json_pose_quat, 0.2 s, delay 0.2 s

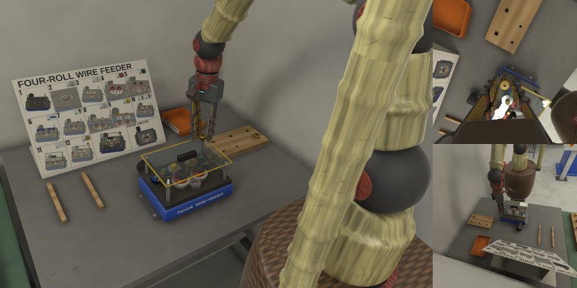R 587 24 151, 0 0 -100, -79 -61 0, 31. Base. Camera -198 441 726, 71 -42 -57, -46 -88 8
{"arm": {"position": [0.587, 0.024, 0.151], "rotation": [0.000, 0.897, -0.442, 0.000], "gripper": 0.031}, "base": [0.000, 0.000, 0.000]}

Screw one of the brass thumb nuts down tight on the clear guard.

{"arm": {"position": [0.587, 0.023, 0.150], "rotation": [0.001, 1.000, -0.020, 0.000]}}
